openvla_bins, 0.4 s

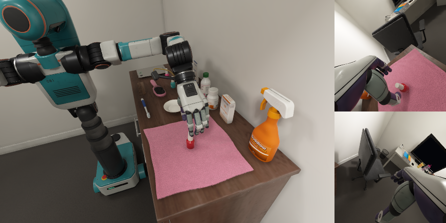R -356 59 278, 11 80 60, 26 56 -79, 93, tips 15 -10 122, 21 103 119, 4 105 123, -13 105 119, -28 101 98. L 70 42 506, 11 80 60, -26 -56 79, 61, tips 15 -9 122, 21 -86 123, 4 -86 123, -12 -87 120, -28 -88 105. Camera 459, -11 -80 -60

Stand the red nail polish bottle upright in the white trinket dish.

128 128 128 128 128 128 255 128 128 128 128 128 128 128 128 128 128 128 128 128 128 128 129 133 133 128 128 128 156 128 125 128 128 131 128 128 131 128 128 130 128 128 131 129
